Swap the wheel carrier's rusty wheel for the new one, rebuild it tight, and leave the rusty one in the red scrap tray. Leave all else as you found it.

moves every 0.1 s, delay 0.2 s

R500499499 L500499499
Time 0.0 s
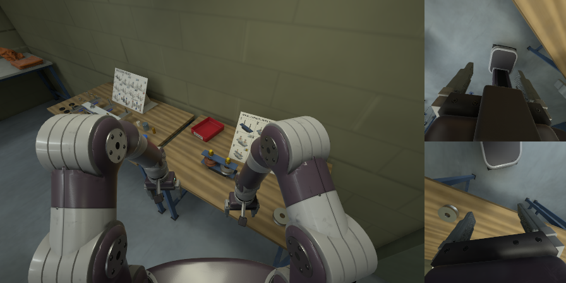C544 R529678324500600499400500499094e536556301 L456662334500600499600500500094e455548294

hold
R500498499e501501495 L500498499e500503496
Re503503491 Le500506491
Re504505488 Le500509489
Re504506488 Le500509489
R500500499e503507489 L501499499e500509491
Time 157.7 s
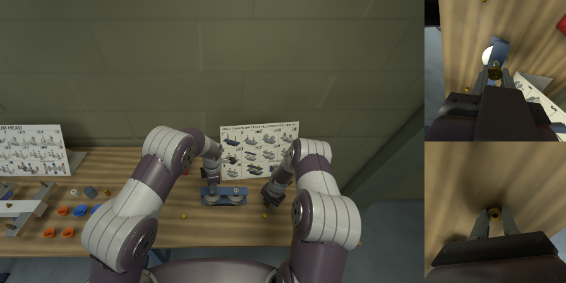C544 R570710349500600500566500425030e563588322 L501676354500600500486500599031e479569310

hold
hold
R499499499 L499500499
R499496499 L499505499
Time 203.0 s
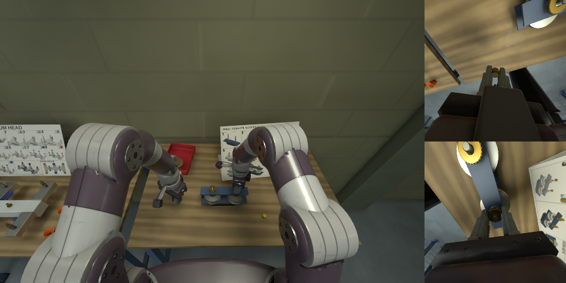C544 R530682355500600499533501594029e537569313 L465671334500600500587500451016e460555296

R500499499500554500514
R500499499500535500500
hold
hold
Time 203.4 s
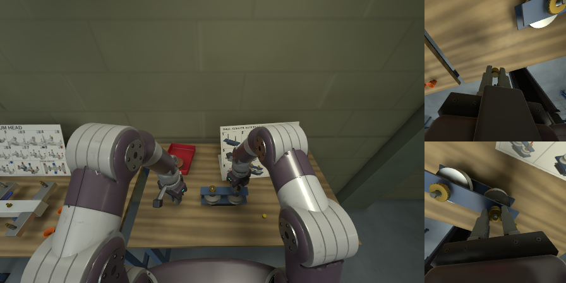C544 R530682355500600499590500544043e537569313 L465671334500600500587500451016e460555296

R500499499501496500500
R500499499501477500500
R500499499500456500500
R500500499500445500500
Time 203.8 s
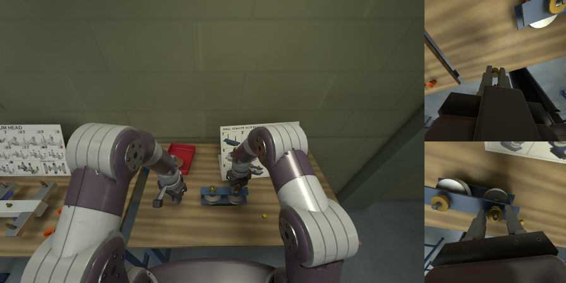C544 R530681355500600500590500544043e537568313 L465671334500600500587500451016e460555296

R501500499500442500500
R501499499500442500500
R500499499500443500500
R500499499500443500500
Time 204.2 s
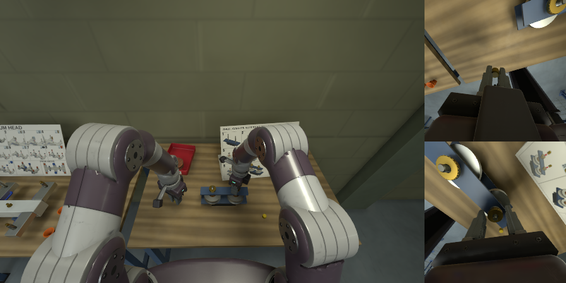C544 R530682355500600500531500595043e537569313 L465671334500600500587500451016e460555296

R500499499501443500500
R500499499501443500500
R500499499500443499500
R500499499500443499500
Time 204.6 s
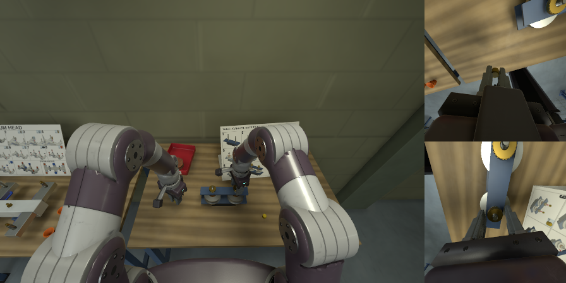C544 R530682355499600500451500587043e538569313 L465671334500600500587500451016e460555296

R500499499500443500500
R500499499500443500500
R500499499500443500500
R500500499500443500500
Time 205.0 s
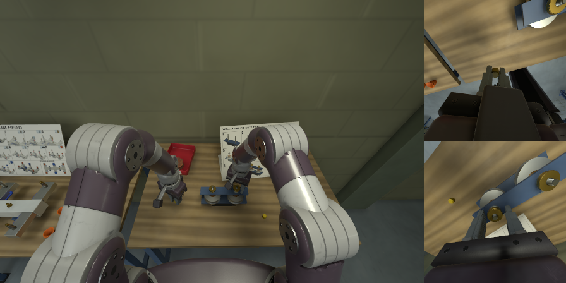C544 R530681355500600500402500522043e537569313 L465671334500600500587500451016e460555296

R501500499501443499500
R501499499501443499500
R500499498500443500500
R500499499500443500500
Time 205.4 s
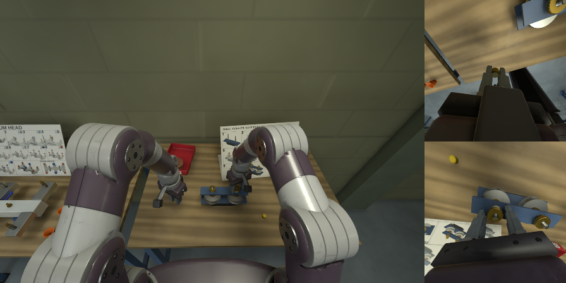C544 R530682355500600500418500442043e537569313 L465671334500600500587500451016e460555296

R500499499500443500500
R500499499501443499500
R500499499501444499500
R500499499500443500500
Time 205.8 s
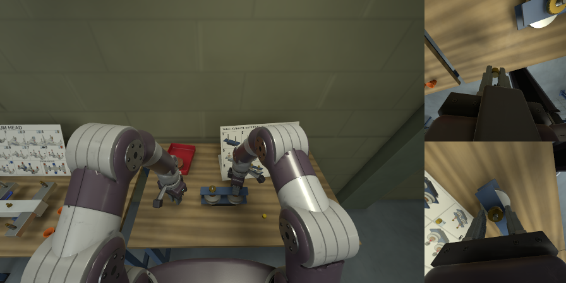C544 R530682355500600500488499401043e537569313 L465671334500600500587500451016e459555296

R500499499500443500500
R500500499501443500500
R500499499501443500500
R500499499500443500500
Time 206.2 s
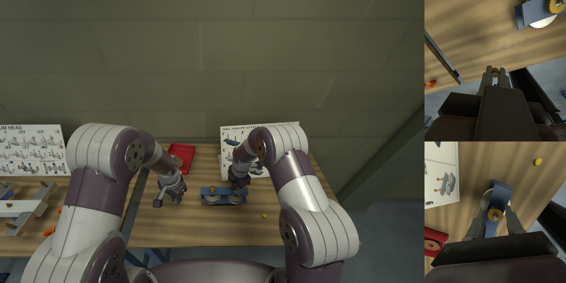C544 R530682355500600500565500424043e537569313 L465671334500600500587500451016e460555296

R500499499500447499500
R500499499500466500500
R500499499
R501499499501498500500
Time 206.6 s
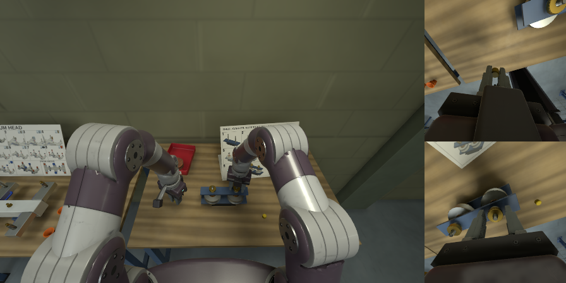C544 R530682355500600500600500492043e537569313 L465671334500600500587500451016e460555296

hold
hold
R499499499500501500460
R499499499500501500460
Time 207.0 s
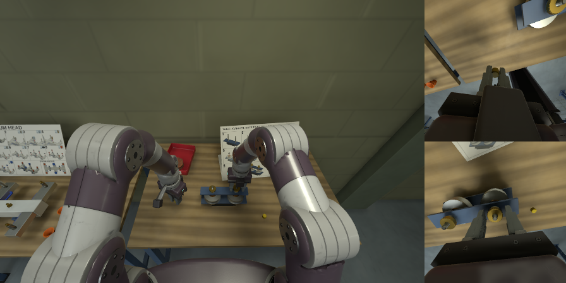C544 R530681355500600500600500497043e537569313 L465671334500600500587500451016e460555296

R500500499500500500460
R500500499500500500490
R500500499500504500490
R500500499500523500490
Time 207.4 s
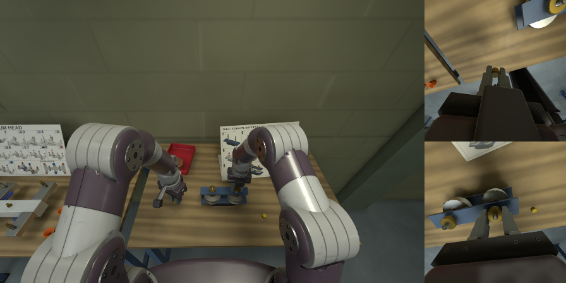C544 R530681355500600500600500496030e537569313 L465671334500600500587500451016e459555296

R500500499500544501500
R500500499500555501500
R500500499500557500500
R500500499500557501500
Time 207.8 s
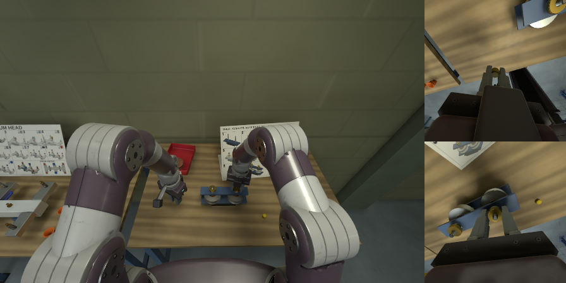C544 R530682355500600500589500455030e537569313 L465671334500600500587500451016e460555296

R500500499500557501500
R500500499500557501500
R500500499500557501500
R500500499500557501500
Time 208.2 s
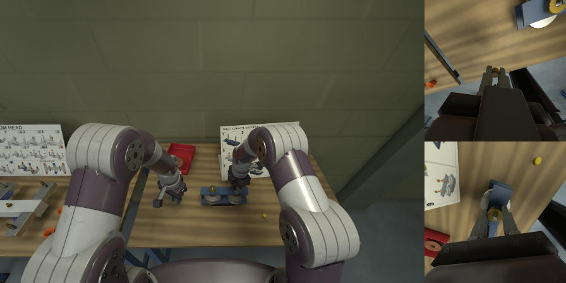C544 R530682355500600500527500404030e537569313 L465671334500600500587500451016e460555296

R500499499500557501500
R500499499500557500500
R500499499499557500500
R500500499500557501500
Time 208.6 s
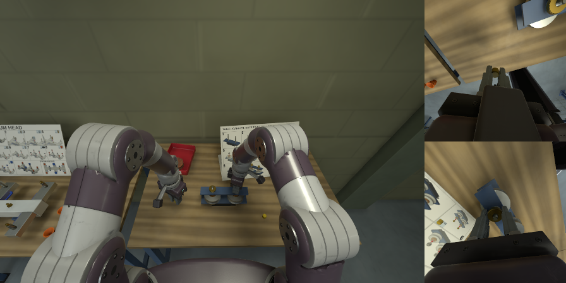C544 R530682355500600500447500415030e537569313 L465671334500600500587500451016e460555296

R500500499500557501500
R500500499500557501500
R500500499500558501500
R500499499500558501500
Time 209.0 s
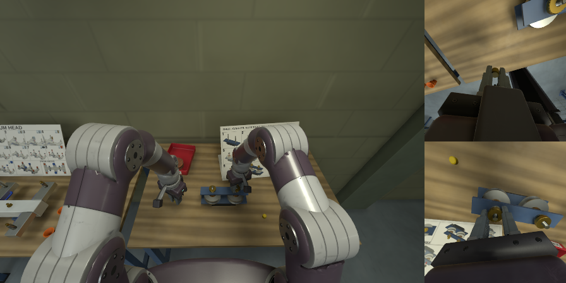C544 R530682355500600500402500482030e537569313 L465671334500600500587500451016e460555296

R500499499500557501500
R500499499500557501500
R500500499500557501500
R500500499500557501500
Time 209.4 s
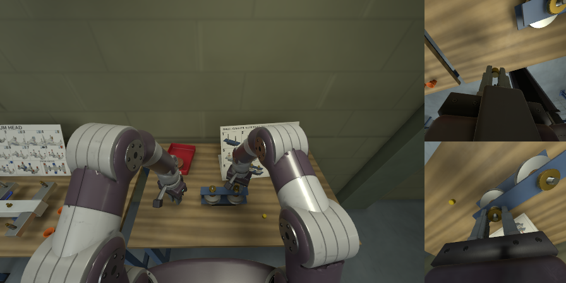C544 R530682355500600500421500561029e537569313 L465671334500600500587500451016e460555296

R500500499500557501500
R500500499500557501500
R500500499500557501500
R500499499500557501500
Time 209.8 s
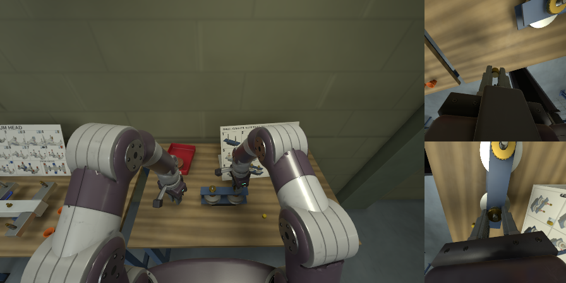C544 R530682355500600500492500600029e537569313 L465671334500600500587500451016e460555296

R500499499500558501500
R500499499500558501500
R500499499500553501514
R500499499500534501500
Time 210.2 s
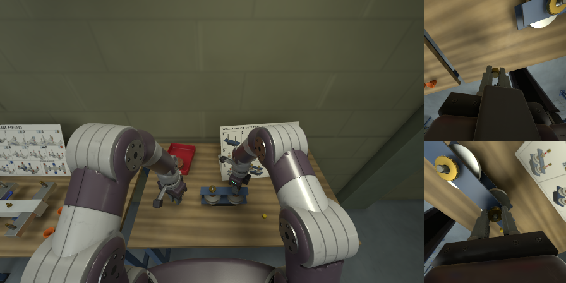C544 R530682355500600500569500572029e537569313 L465671334500600500587500451016e460555296

hold
R500500499500502500500
R500500499500496500500
R500499499500476500500
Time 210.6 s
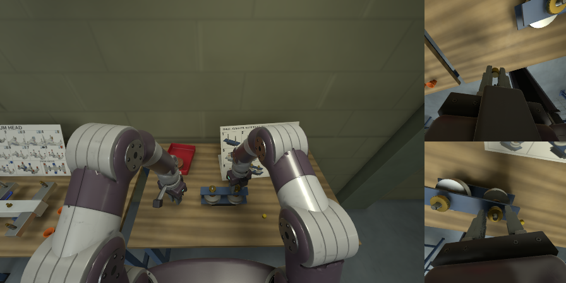C544 R530682355500600500592500539043e537569313 L465671334500600500587500451016e459555296

R500499499501456500500
R500499499501445500500
R500499499500443500500
R500499499500443500500
